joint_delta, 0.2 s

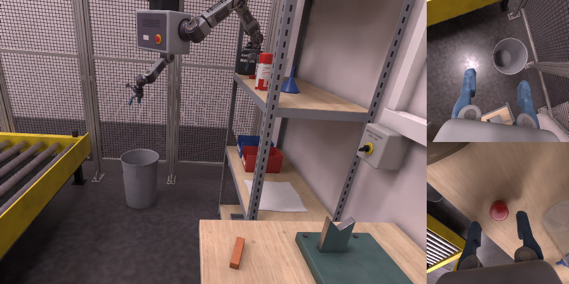R joints 140 26 2 94 28 -40 -61, 415 -358 1288, 0 0 -100, 44 -90 0, 61. L joints 53 5 2 111 33 50 -57, 9 334 970, -8 37 -93, 98 20 0, 72. Torso joints 803. Base. Camera -973 -1262 1468, 71 59 -39, 67 -74 8

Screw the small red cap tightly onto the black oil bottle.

R495501500498498505499500 B500500500
